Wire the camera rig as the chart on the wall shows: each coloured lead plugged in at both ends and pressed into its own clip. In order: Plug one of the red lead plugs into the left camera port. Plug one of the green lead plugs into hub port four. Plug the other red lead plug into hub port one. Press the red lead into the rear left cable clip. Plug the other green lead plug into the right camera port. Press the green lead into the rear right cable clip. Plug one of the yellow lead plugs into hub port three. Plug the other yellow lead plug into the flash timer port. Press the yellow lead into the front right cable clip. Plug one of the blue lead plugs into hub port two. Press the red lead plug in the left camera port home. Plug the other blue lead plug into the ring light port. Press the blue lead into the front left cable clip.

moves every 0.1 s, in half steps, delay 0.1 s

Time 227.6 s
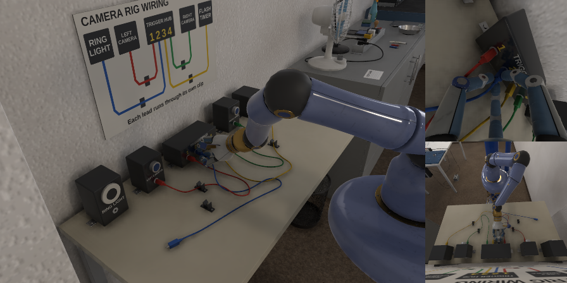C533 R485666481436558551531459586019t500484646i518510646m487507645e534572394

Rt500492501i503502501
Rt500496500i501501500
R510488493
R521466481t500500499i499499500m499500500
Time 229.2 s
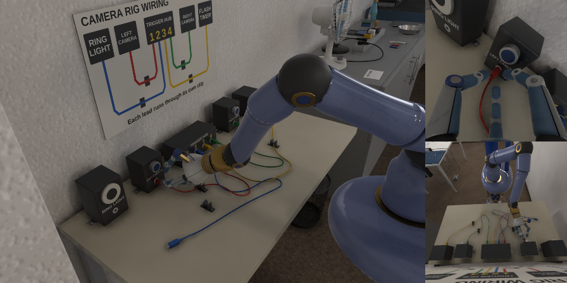C533 R459661441419552527536508593031t500476646i520512647m480511647e539562386

hold
hold
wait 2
R497506500
R496514499
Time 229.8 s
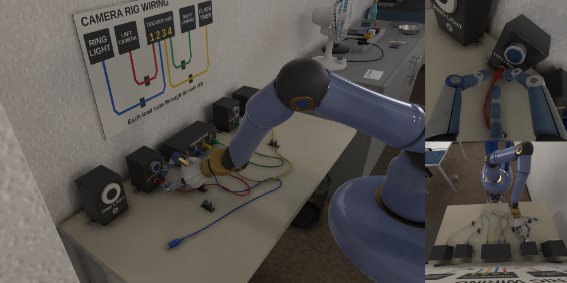C533 R459661441419552527536508593031t500476646i520512647m480511647e538564386

R496516499
R496514499e491518494
R496514499501500501500
R496512499
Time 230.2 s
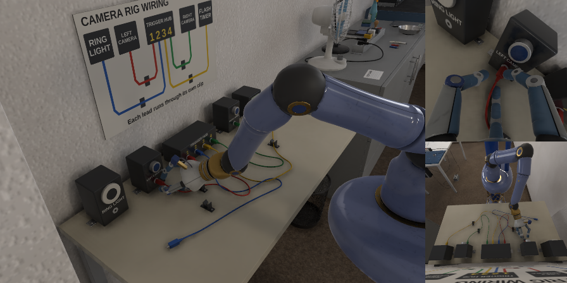C533 R458664440419552527536508593031t500476646i520512647m480511647e537567385

R496512501m497500500
R496510504m494501501
R496508504m492501502
Rm489502503
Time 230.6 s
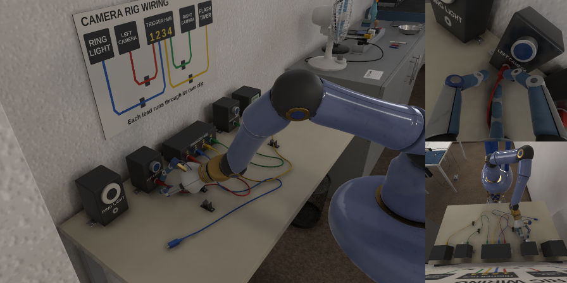C533 R457666440419551528536507593027t500476647i520512647m487510644e536569385

Rm488503503
Rm487503503
Rt500503500i497498500m493500503
Rt500505500i495497499m498499502
R496508501t500505500i495497500m499499502
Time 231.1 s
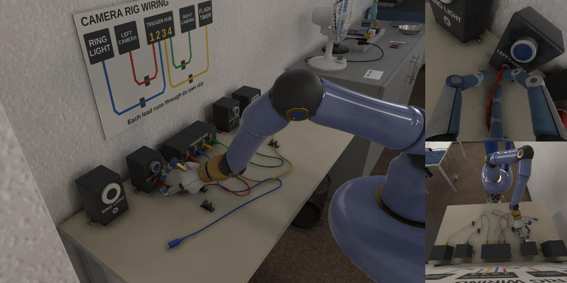C533 R457666441419551528536507593025t500478647i519511647m486510645e536568385

R496506501t500505500i499500500m500498502
Rt500505500m500498502
Rt500505500m501497501
Rt500505500m502497501
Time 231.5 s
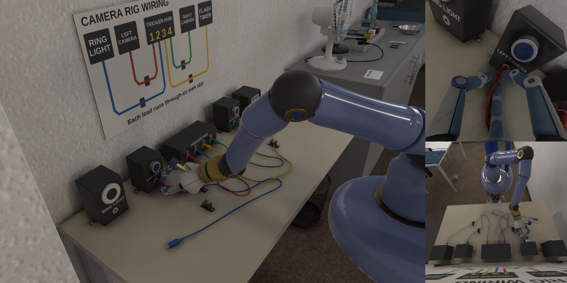C533 R457666441419551528536507593017t500484647i518510647m489508646e536569385

Rt500505500m503497501
Rt500505500m504497500
Rt500505500m505497500
Rt500505500m503498500
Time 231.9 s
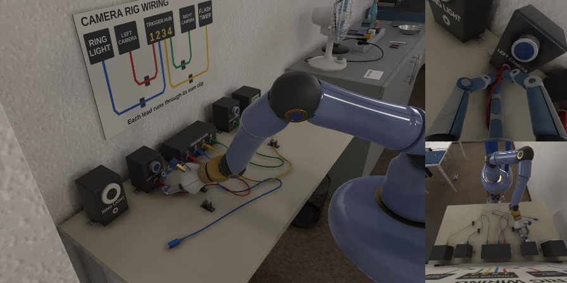C533 R457667441419551528536508593011t500490647i518510647m492505647e535569385

Rt500505500m501499499
Rt500509495i487493494m513492492
Rt500518488i475486485m525485481
Rt500525482i466480476m533481471
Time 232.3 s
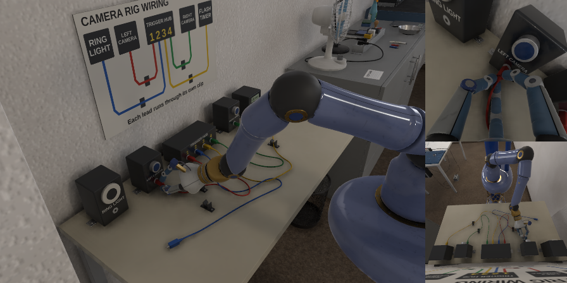C533 R457666441418551528536508593008t500494647i518511647m494504647e535569385

Rm531482472
R497504500499498499500m530483473
Rt500522485
hold
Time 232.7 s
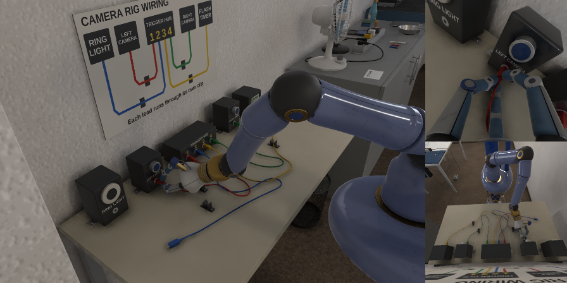C533 R457666442418550528536508593004t500496645i518510647m496502646e535569385

R497504497
R496502499
R492502500t500521485
R490502502
R487504504
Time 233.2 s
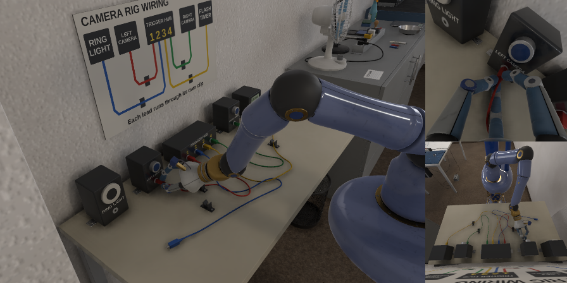C533 R457666442418550528536508593004t500496645i517511647m495503647e536569386

R486506506
R486506506i469480477
hold
R492506503
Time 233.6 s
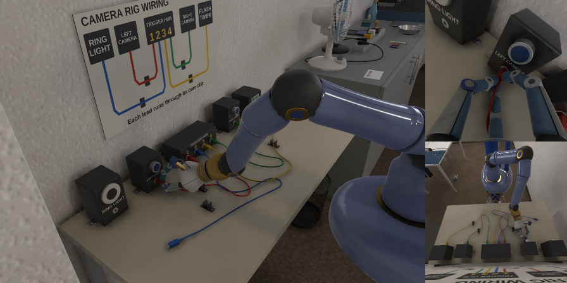C533 R456665442418550528536508593003t500497644i516511646m494502647e536569386

R496506499
hold
R497506500
hold
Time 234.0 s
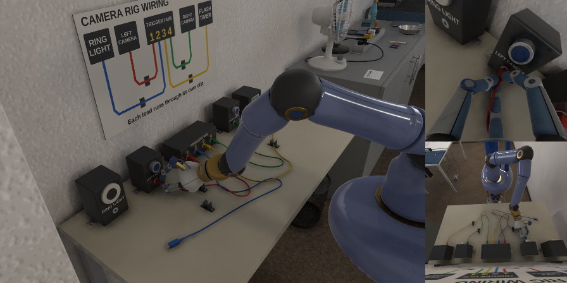C533 R456665441418550528536508593004t500496645i516511646m494503647e536569386

hold
Rt500518488i472482480m528484475
Rt500503495i484488490m513493488
Rt500486501i499497499m493504498
Rt500481502i504501500m486509499
Rt500480503i505502501m484513501
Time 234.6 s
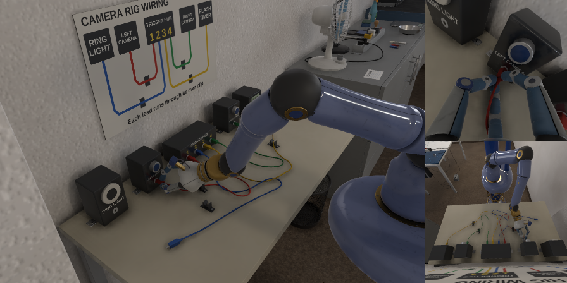C533 R456666442418550528536508593010t500490644i516510645m491502645e536569386

Rt500490501i506503501m488510501
Rt500497500m489507502
Rt500501500i501500500m489505503
R506500500m488505503
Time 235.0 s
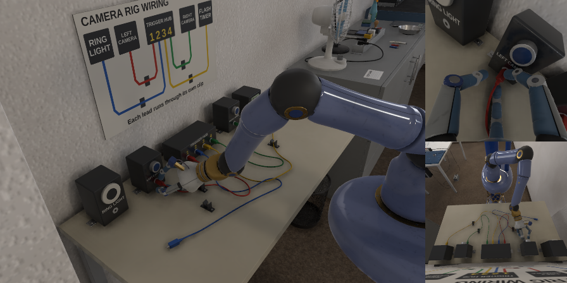C533 R456665441418551527535508593029t500475646i521512646m485510644e536569386

R511494497m487505504
R514488494
R514484494i499500500m490503503
R513486496499500499500e508484491
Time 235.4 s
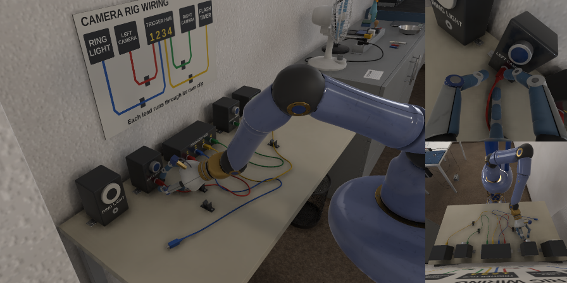C533 R458663440418551527536508593035t500476646i521512646m475514647e537566386

Rm502498500
R501496499m506497499
Rm507497498
hold
